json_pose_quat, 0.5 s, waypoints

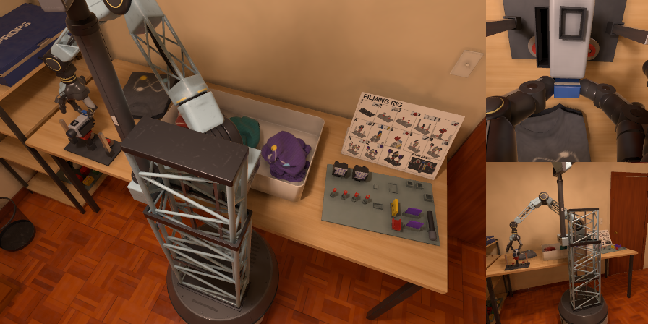R 205 715 201, -1 4 -100, 2 100 4, 24, tips 0 -25 175, 30 95 176, 0 22 178, -30 94 176. Base. Camera -507 -310 1181, 57 22 -79, 36 -93 0
{"arm": {"position": [0.205, 0.715, 0.201], "rotation": [0.006, -0.011, -1.000, -0.021], "gripper": 0.024, "thumb": [0.000, -0.025, 0.175], "index": [0.030, 0.095, 0.176], "middle": [0.000, 0.022, 0.178], "ring": [-0.030, 0.094, 0.176]}, "base": [0.000, 0.000, 0.000]}

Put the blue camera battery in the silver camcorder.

{"arm": {"position": [0.204, 0.716, 0.201], "thumb": [0.000, -0.026, 0.175], "middle": [0.000, 0.023, 0.177]}}
